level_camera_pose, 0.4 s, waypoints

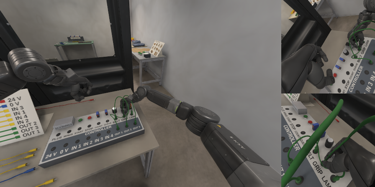R -114 493 432, -22 93 -28, -82 -2 58, 0, tips 15 37 124, 16 54 126, 7 44 64, -10 42 56, -22 41 52. L -266 291 354, 1 100 0, -22 0 -98, 13, tips 17 -27 106, 18 -66 108, 7 -44 74, -10 -40 66, -22 -39 60. Base. Head 0 34. Camera 1384, 0 61 79, 100 0 0
R471623358478593472418498558000t500500500i500500500m500500500r500500500l500500500 L433573338501600500478500402013t500500500i500500500m500500500r500500500l500500500 B500500500 E500500

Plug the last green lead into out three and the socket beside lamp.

R474616360479594471418499556014t500489500i498512500m500499508r500498509l500498507 L434573338500600500479500402013t500501500i500501500m500500499l501500499
